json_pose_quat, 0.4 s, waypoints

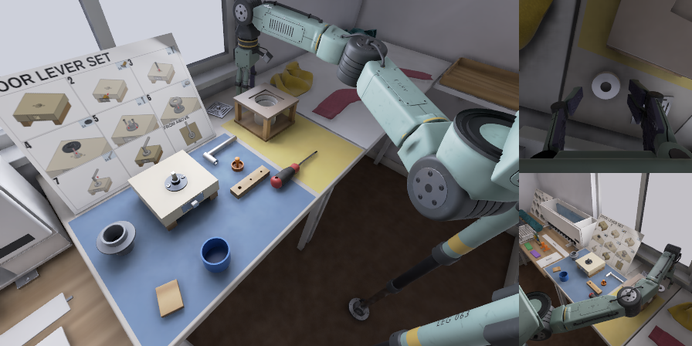R 885 -155 51, 0 0 -100, -34 94 0, 74. Base. Camera 302 421 504, 44 -50 -75, -72 -69 4
{"arm": {"position": [0.885, -0.155, 0.051], "rotation": [0.000, -0.172, 0.985, -0.001], "gripper": 0.074}, "base": [0.000, 0.000, 0.000]}

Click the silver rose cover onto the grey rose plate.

{"arm": {"position": [0.886, -0.154, 0.020], "rotation": [0.000, -0.176, 0.984, -0.001]}}
